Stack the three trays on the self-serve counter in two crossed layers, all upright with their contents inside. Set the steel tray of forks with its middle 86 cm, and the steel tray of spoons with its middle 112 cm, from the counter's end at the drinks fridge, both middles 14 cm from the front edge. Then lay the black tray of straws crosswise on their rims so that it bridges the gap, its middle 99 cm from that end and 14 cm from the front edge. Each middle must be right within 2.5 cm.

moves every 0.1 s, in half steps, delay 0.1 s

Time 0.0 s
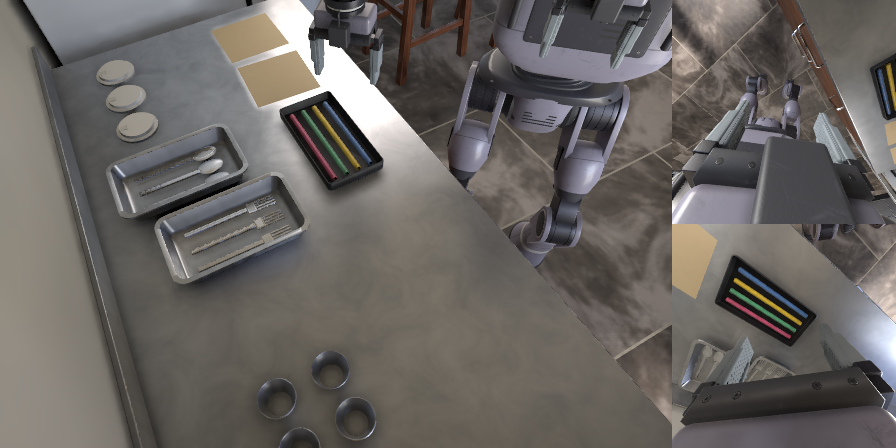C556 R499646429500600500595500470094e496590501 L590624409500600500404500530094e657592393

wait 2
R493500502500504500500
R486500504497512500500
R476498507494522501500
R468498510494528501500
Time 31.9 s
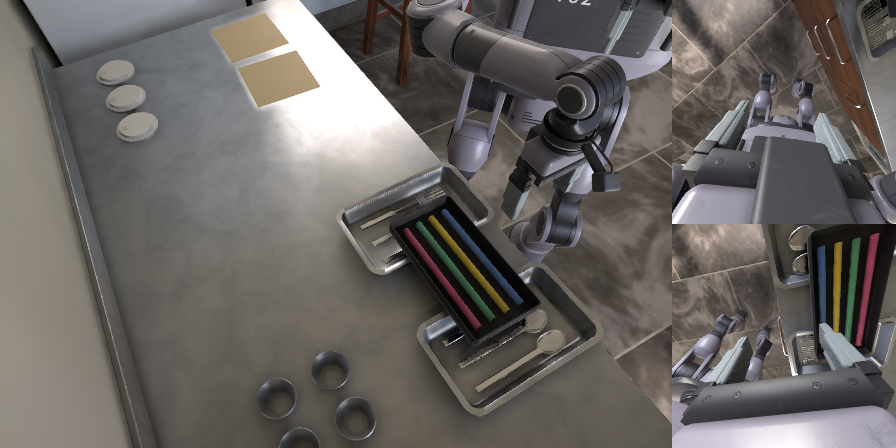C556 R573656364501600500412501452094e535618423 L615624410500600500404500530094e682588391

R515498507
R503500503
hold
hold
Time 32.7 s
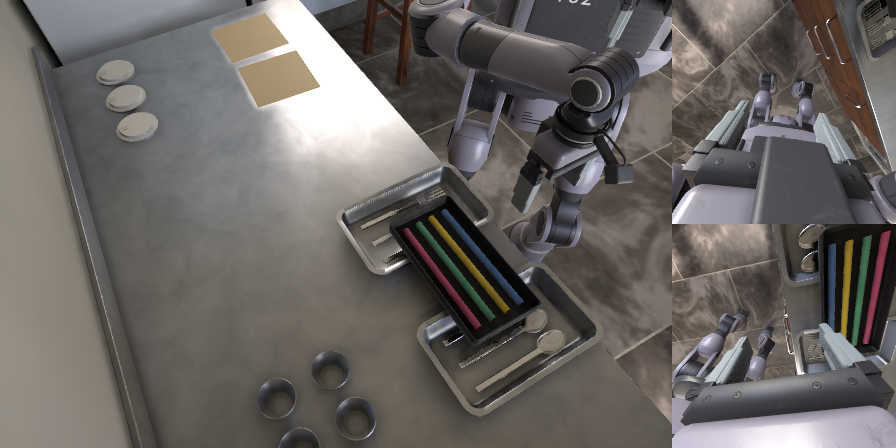C556 R576656365501600500412501452094e536618423 L615624410500600500404500530094e682588391

hold
hold
hold
hold
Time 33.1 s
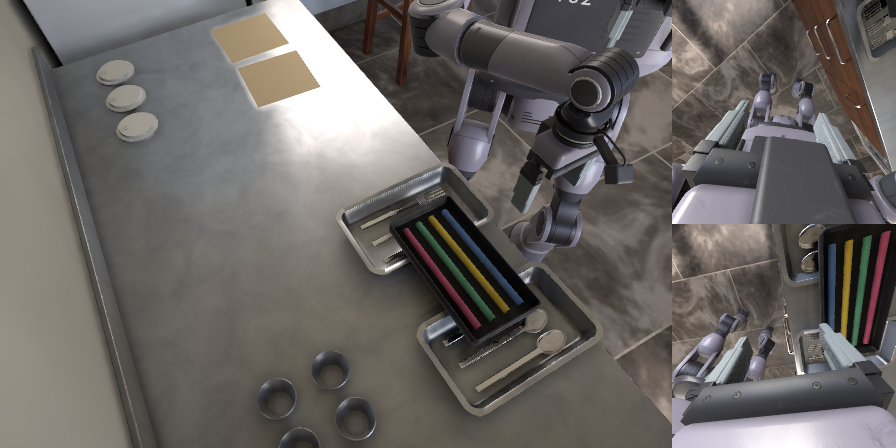C556 R576656365501600500412501452094e536618423 L615624410500600500404500530094e682588391

done
